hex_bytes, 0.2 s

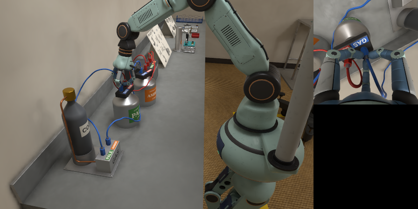R -168 472 920, -19 97 -11, -92 -22 -32, 13, tips 0 -14 131, 13 8 132, -12 8 131. Base. Camera 1516, 0 53 85, 100 -1 0

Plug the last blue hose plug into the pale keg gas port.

7F87F181E800800800FFD800800800800800800800800800800800800
